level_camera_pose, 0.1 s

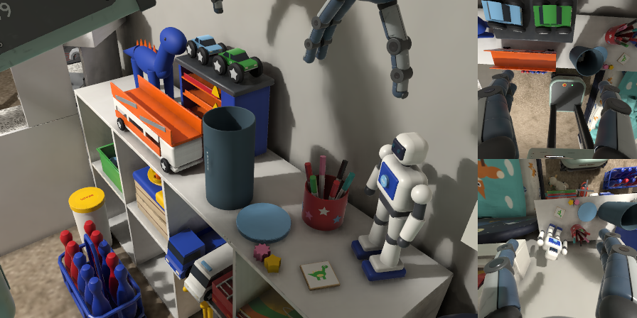R 154 219 540, 0 100 0, -60 0 80, 126, tips 0 -72 147, 12 72 147, -12 72 147. L -83 227 918, 0 100 0, 60 0 -80, 126, tips 0 75 145, 12 -74 147, -12 -74 147. Camera 650, 0 56 83, 100 -1 0
R538555385500600500440500580126t500500500i500500500m500500500 L479557480500600500560500420126t500500500i500500500m500500500

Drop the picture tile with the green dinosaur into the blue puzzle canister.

R538566386500600500445500584113t500513504i500490503m500490503 L478557481
